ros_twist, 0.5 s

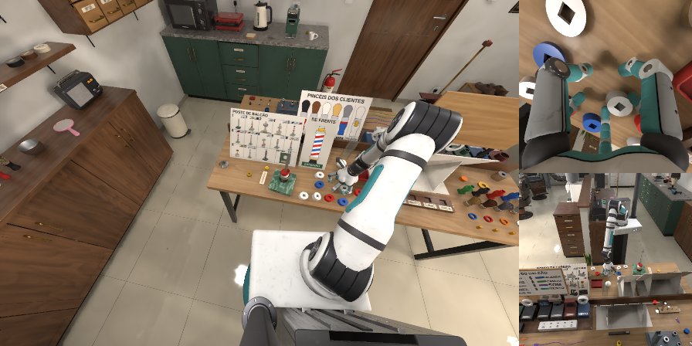R 508 -240 24, 6 11 -99, -47 -88 -12, 77, tips 0 -44 146, 41 -13 146, 28 39 148, -28 39 147, -42 -13 147. Base. Camera 13 187 888, 54 2 -84, 3 -100 0

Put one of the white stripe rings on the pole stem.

twist: {linear: {x: 0.000, y: 0.001, z: 0.037}, angular: {x: 0.00, y: 0.00, z: 0.00}}
gripper: {position: 0.063}
thumb: {thumb_x: 0.000, thumb_y: 0.000, thumb_z: 0.000}
index: {index_x: 0.000, index_y: 0.000, index_z: 0.000}
middle: {middle_x: -0.003, middle_y: -0.005, middle_z: -0.001}
ring: {ring_x: 0.007, ring_y: -0.004, ring_z: -0.002}
little: {little_x: 0.000, little_y: 0.000, little_z: 0.000}
cmd_vel: {linear: {x: 0.000, y: 0.000}, angular: {z: 0.000}}
